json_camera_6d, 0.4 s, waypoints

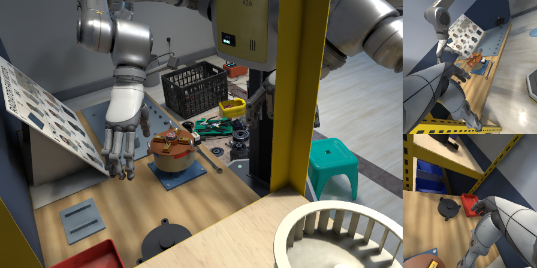R -132 41 689, 8 82 56, -20 57 -80, 104, tips 8 -20 128, 25 121 130, 6 122 130, -11 122 126. L 169 -29 667, 9 82 57, 99 1 -17, 104, tips 9 10 133, 26 -112 134, 7 -112 135, -11 -43 71. Base. Camera 553, -8 -82 -56
{"right": {"position": [-0.132, 0.041, 0.689], "rotation": [0.976, 0.050, -0.213, -0.203, 0.568, -0.798], "gripper": 0.104, "thumb": [0.008, -0.020, 0.128], "index": [0.025, 0.121, 0.130], "middle": [0.006, 0.122, 0.130], "ring": [-0.011, 0.122, 0.126]}, "left": {"position": [0.169, -0.029, 0.667], "rotation": [0.146, -0.573, 0.807, 0.985, 0.012, -0.170], "gripper": 0.104, "thumb": [0.009, 0.010, 0.133], "index": [0.026, -0.112, 0.134], "middle": [0.007, -0.112, 0.135], "ring": [-0.011, -0.043, 0.071]}, "base": [0.000, 0.000, 0.000]}

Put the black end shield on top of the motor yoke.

{"right": {"position": [-0.132, 0.040, 0.689], "rotation": [0.976, 0.051, -0.213, -0.204, 0.567, -0.798], "gripper": 0.104, "thumb": [0.008, -0.019, 0.129], "index": [0.025, 0.121, 0.130], "middle": [0.006, 0.122, 0.131], "ring": [-0.011, 0.122, 0.126]}, "left": {"position": [0.165, -0.033, 0.673], "rotation": [0.146, -0.573, 0.807, 0.985, 0.012, -0.170], "gripper": 0.103, "thumb": [0.008, 0.010, 0.133], "index": [0.026, -0.112, 0.134], "middle": [0.007, -0.113, 0.135], "ring": [-0.011, -0.043, 0.071]}, "base": [0.001, 0.007, 0.000]}
